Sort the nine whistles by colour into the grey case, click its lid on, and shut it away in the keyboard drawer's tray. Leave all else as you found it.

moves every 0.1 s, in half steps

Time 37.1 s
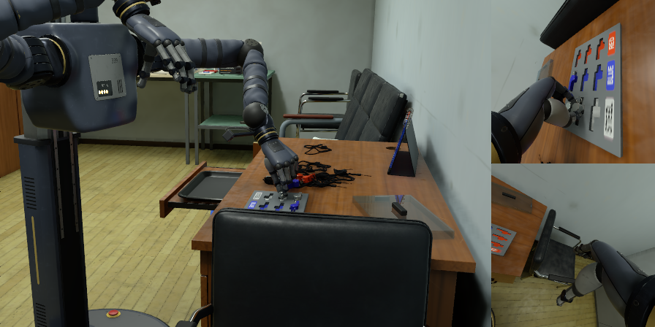C515 R461535522500600500589500454096t515488623i521606624m504606625r487607622l472604602e374511490 L526616610521598505457504590006t515468625i516439626m506455564r490459558l478459552e503530700

L500504500
L500504500
L498502501
L498502501499500503500
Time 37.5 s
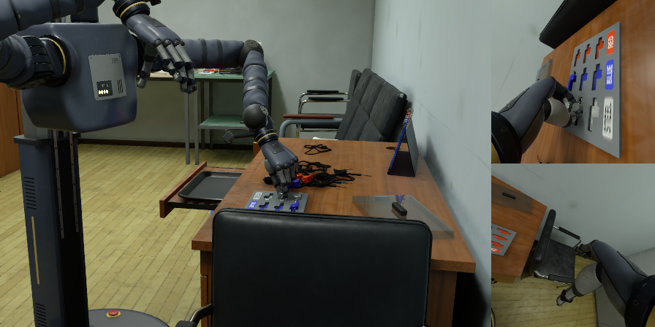C515 R461535522500600500589500454096t515488623i521606624m504606625r487607622l472604602e374511490 L526616610521598505457504590006t515468625i516439626m506455564r490459558l478459552e503530700

L501502502496500509500
L504504502493498516500
L507504503491498520500
L507504503493500519500
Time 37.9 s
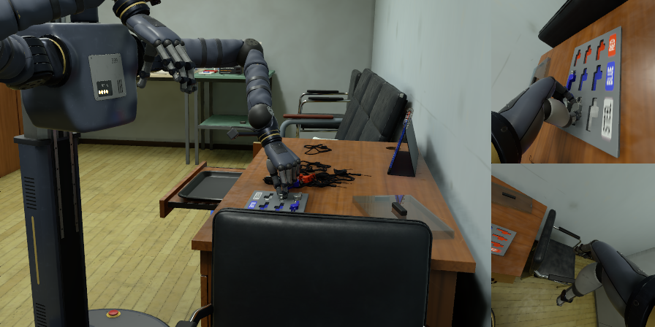C515 R461535522500600500589500454096t515488623i521606624m504606625r487607622l472604602e374511490 L526617611511599501456503590006t515468624i516439626m506455564r490459558l478459552e503529700

L507504503493500516500
hold
hold
hold
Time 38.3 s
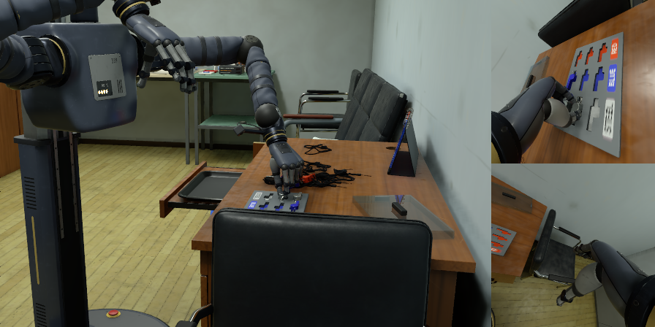C515 R461535522500600500589500454096t515488623i521606624m504606625r487607622l472604602e374511490 L526617611504600499456503590006t515468624i516438626m506455564r490459558l478459552e503527700

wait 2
Lt500495499i500505499
Lt500499500i500500501
Lt500502500i500499500
Lt500503500i500498499
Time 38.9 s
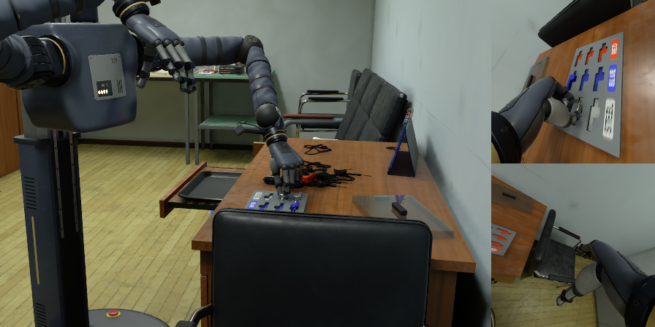C515 R461535522500600500589500454096t515488623i521606624m504606625r487607622l472604602e374511490 L526617611504600498456503590008t515469625i516437627m507455564r490459558l478459552e503527700

Lt500504500i500497499
Lt500507500i500494499m500500502r500500502l500500502
Lt500508500i500496500m500502504r500500503l500500503
Lt500508500m500501503r500500504l500501503
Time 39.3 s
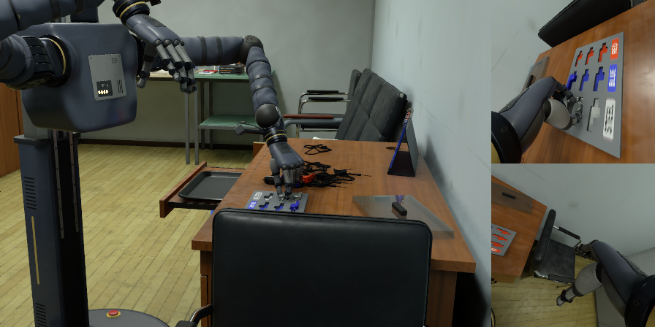C515 R461535522500600500589500454096t515488623i521606624m504606625r487607622l472604602e374511490 L527617611504600498456503590014t515473624i516432625m507456566r490459560l478459554e503527700

Lm500501507r500500504l500500503
Lt500505501m500500506l500500502
L501494502m500500505l500500502e496508509
L501478502r500500502e493504519
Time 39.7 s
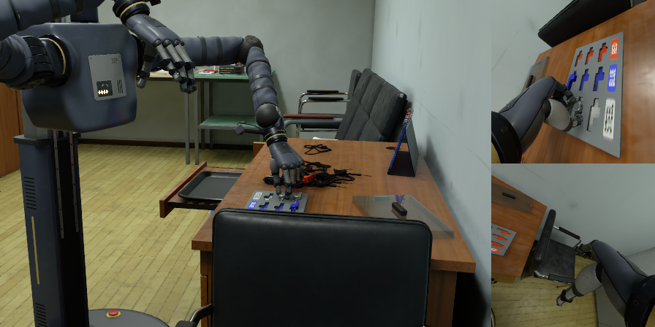C515 R461535522500600500589500454096t515488623i521606624m504606625r487607622l472604602e374511490 L527617611503600499456503590019t515478624i516431626m507457573r490459564l478459557e503527701

L501458506t500498500e491490520
L505442511t500496500m500500501l500501501
L513446528501500497500r500501501e481476538
L526462550500500496500e474494549
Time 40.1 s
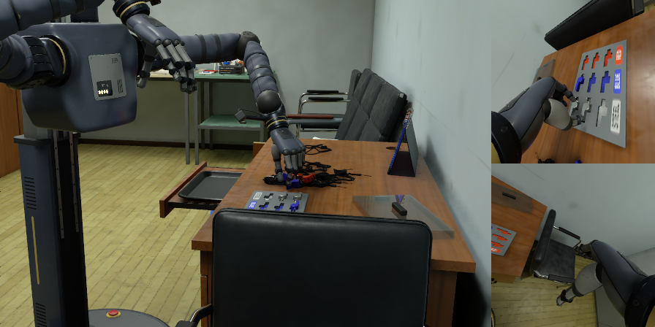C515 R461535522500600500589500454096t515488623i521606624m504606625r487607622l472604602e374511490 L528608613504600498456503590017t515476625i516431626m507457574r490459565l478460558e500524707

L540480572500500496500l501501501e465504565
L548488588500500493500e460512565
L549494597500500493500
L550492598500500493500
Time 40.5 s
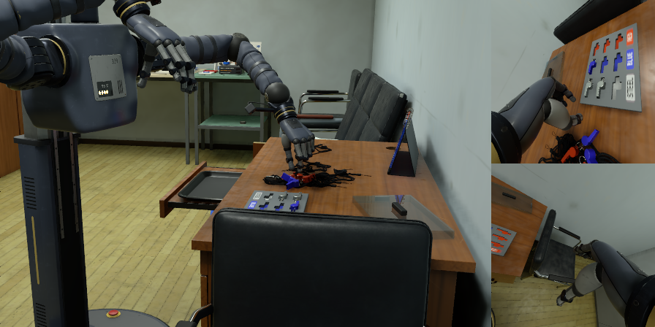C515 R461535522500600500589500454096t515488623i521606624m504606625r487607622l472604602e374511490 L538604631509600498456506590016t515475625i516431626m507457574r490460566l479461559e492526720

L549492592500500493500
L542490582500500493500
L534492569500500493500
L523494552501500494500
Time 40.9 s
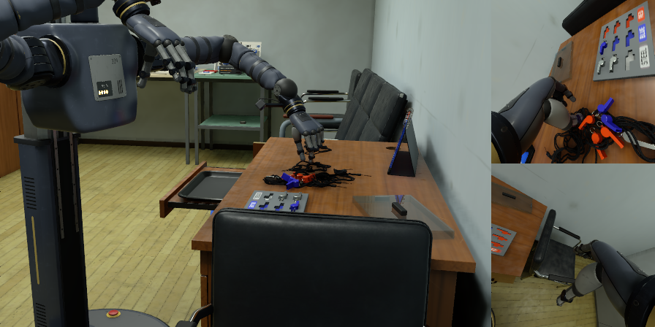C515 R461535522500600500589500454096t515488623i521606624m504606625r487607622l472604602e374511490 L547602649514599498456508589016t515475625i516431626m507457574r490460566l479461559e484528730

L516496533
hold
hold
L500500500
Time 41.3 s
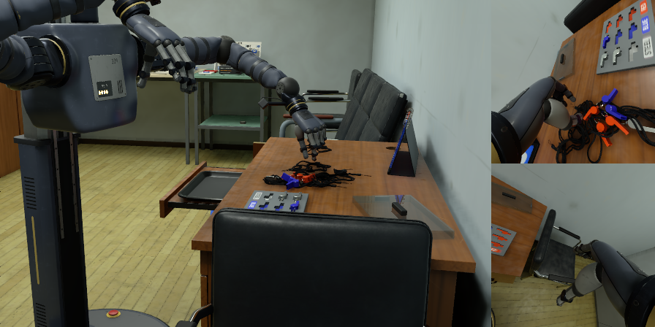C515 R461535522500600500589500454096t515488623i521606624m504606625r487607622l472604602e374511490 L549601653515599499456508589016t515475625i516431626m507457574r490460566l479461559e482528731

hold
hold
L494514499500494500500t500499500i500501500
L490530495498486501500
L484546493499480503500
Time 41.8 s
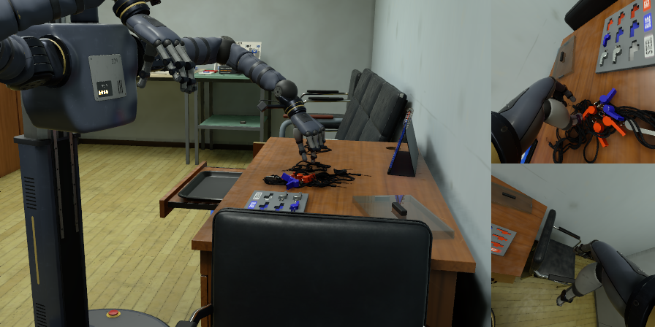C515 R461535522500600500589500454096t515488623i521606624m504606625r487607622l472604602e374511490 L548604653515599499452508587015t515475625i516432626m507457574r490460566l479461559e482528731

L483554492499478503500
L490550495500484500500
L496540498500492500500
L502528499
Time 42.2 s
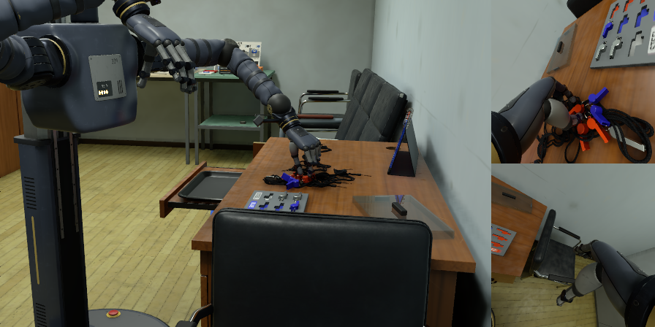C515 R461535522500600500589500454096t515488623i521606624m504606625r487607622l472604602e374511490 L546615652514599501442508581015t515474625i516432626m507457574r490460566l479461559e484531729

L502518499
L501510502
hold
hold
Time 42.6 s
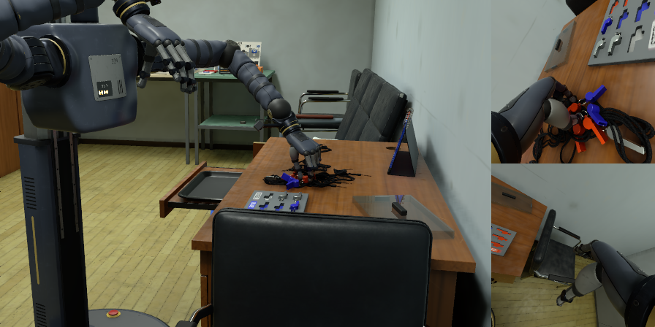C515 R461535522500600500589500454096t515488623i521606624m504606625r487607622l472604602e374511490 L546617652514599501442508581015t515474625i516432626m507457574r490460566l479461559e485531728

L500498500
hold
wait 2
Lt500494500i500506500
hold
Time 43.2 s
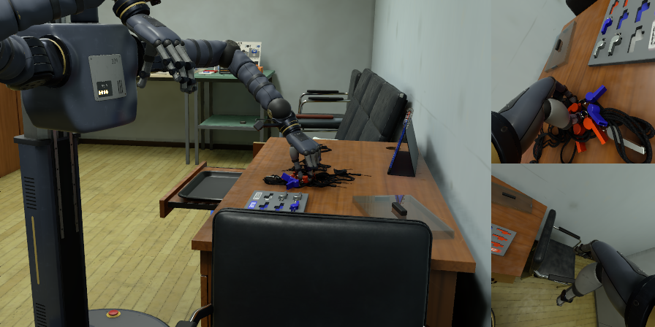C515 R461535522500600500589500454096t515488623i521606624m504606625r487607622l472604602e374511490 L546617652514599501442508581011t515471625i516435626m507457574r490460566l479461559e485531728

Lt500494500i500506500
Lt499494500i500507500
L500494500t500497499i500504499
L500480500500502500500t500493497i501508497m500500498r500500498l500499499
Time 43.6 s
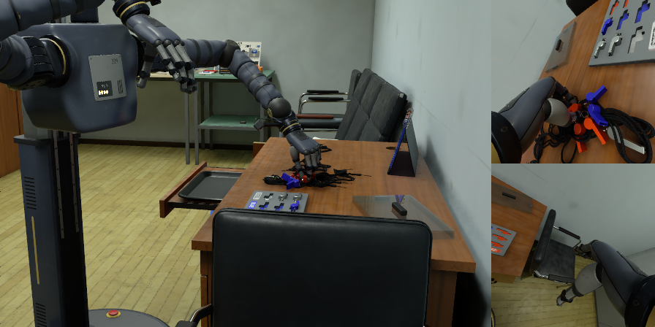C515 R461535522500600500589500454096t515488623i521606624m504606625r487607622l472604602e374511490 L546616652514599501442508581007t515469625i515438626m507457574r490460566l479461559e485531728

L504464502500506500500t501492497i501508497m500500497r500500497l501500497
L508448505502514499500t501490498i501509498m500500497l501500497
L510438505501520497500m500500497r500500497l501500497
L513444506499520498500t501491498m500500497r500500497
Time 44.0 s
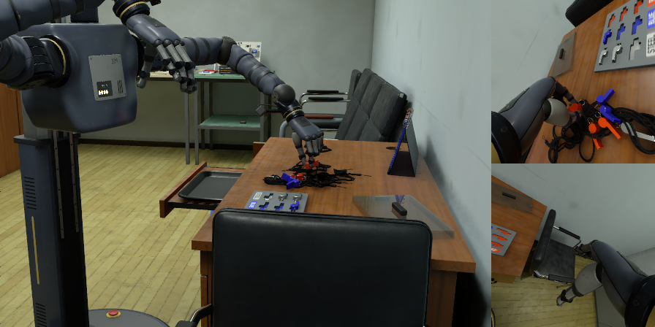C515 R461535522500600500589500454096t515488623i521606624m504606625r487607622l472604602e374511490 L548605653515599499451508587006t515468625i515438626m507457570r491460562l479461556e483529731

L510460505500516500500m500500497l500500498
L506480501m500500497r499500497l500500498
hold
Lm500500497r500499498l500499499
hold
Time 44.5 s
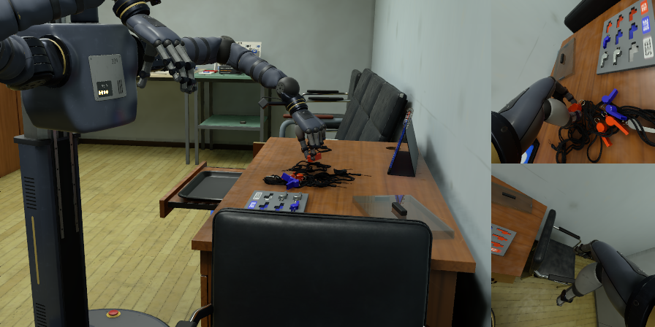C515 R461535522500600500589500454096t515488623i521606624m504606625r487607622l472604602e374511490 L549601653515599499456508589006t515468625i515438626m507456566r490460559l479460553e482528731

hold
Lm500499499r499499499l500499499
L499498494
L495498477499496498500
L491498456499490498500
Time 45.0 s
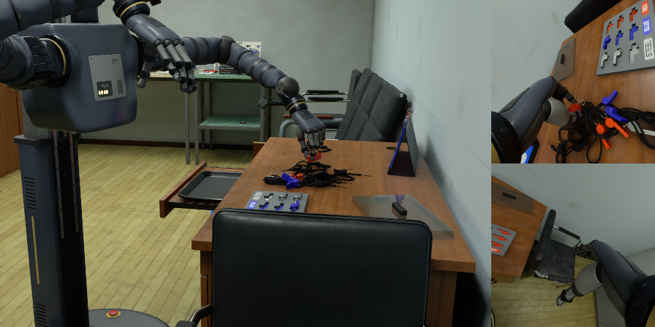C515 R461535522500600500589500454096t515488623i521606624m504606625r487607622l472604602e374511490 L549601652516599499455509589006t515468625i515438626m507455565r490459558l478459552e483528731

L484498432502484499500
L478498412502478499500
L474500398499474498500
L472500392499472498500
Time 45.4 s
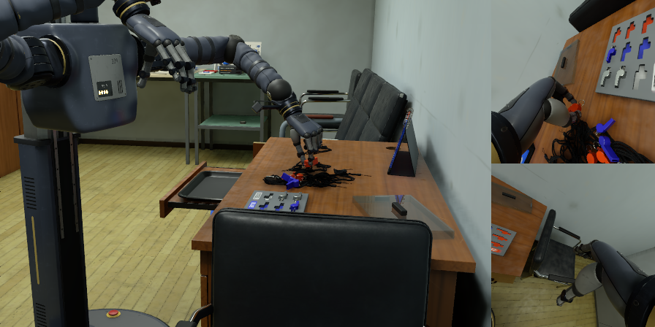C515 R461535522500600500589500454096t515488623i521606624m504606625r487607622l472604602e374511490 L544601634516599502442508581006t515468625i515438626m507455565r490459558l478459552e491527722

L473500389500472496500e559510413
L474502387500472496500e558510400
Re502504499 L473502385498472497500e553514389
L473500385498472497500e544516382
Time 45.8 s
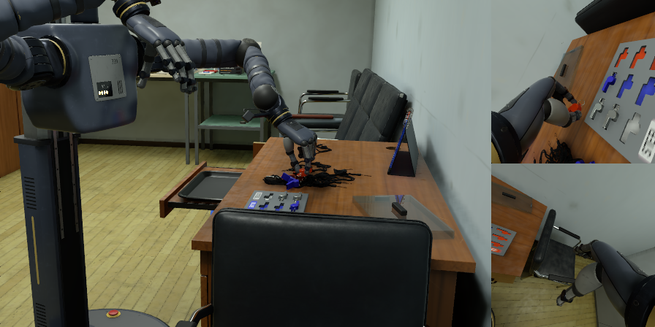C515 R461536522500600500589500454096t515488623i521606624m504606625r487607622l472604602e375512490 L539601613518598504429510570006t515468625i515438626m507455565r490459558l478459552e503530701

L472498383498472497500e536516369
L470500384501472497500e525518364
L472500388500472496500e513518362
L473508397500476496500e501516374
